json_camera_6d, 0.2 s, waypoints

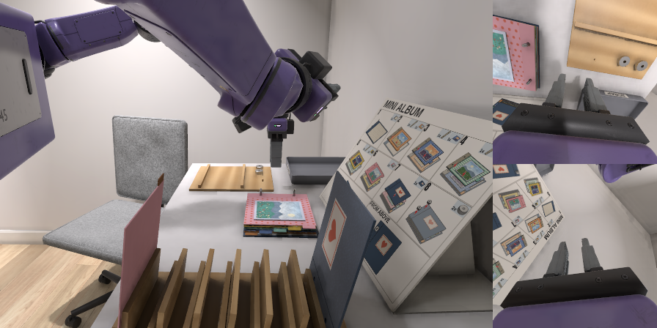R 124 -130 527, 54 -22 81, -62 -75 22, 28. L 81 -10 906, 0 95 30, 3 -30 95, 36. Base. Camera 348, 0 -95 -30
{"right": {"position": [0.124, -0.130, 0.527], "rotation": [-0.560, 0.623, 0.546, -0.624, -0.751, 0.216], "gripper": 0.028}, "left": {"position": [0.081, -0.010, 0.906], "rotation": [-1.000, -0.007, 0.026, 0.027, -0.302, 0.953], "gripper": 0.036}, "base": [0.000, 0.000, 0.000]}

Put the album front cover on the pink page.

{"right": {"position": [0.133, -0.119, 0.487], "rotation": [-0.532, 0.722, 0.442, -0.721, -0.660, 0.211], "gripper": 0.031}, "left": {"position": [0.081, -0.010, 0.905], "rotation": [-1.000, -0.010, 0.026, 0.028, -0.302, 0.953], "gripper": 0.036}, "base": [0.000, 0.000, 0.001]}
